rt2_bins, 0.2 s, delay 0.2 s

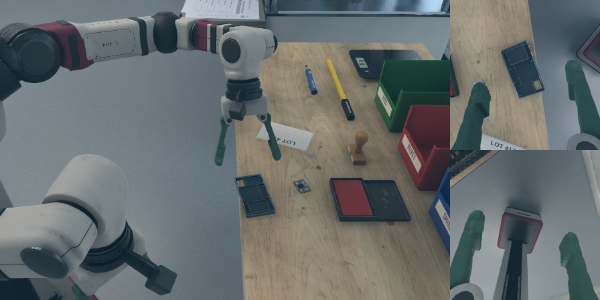R 522 75 137, 0 0 -100, 0 -100 0, 100. L 427 441 104, 32 -21 -93, -65 -76 -5, 100. Camera 826 -42 667, -52 54 -66, 72 70 1

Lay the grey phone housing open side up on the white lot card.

0 128 128 128 128 128 128 0 128 128 127 127 129 130 0
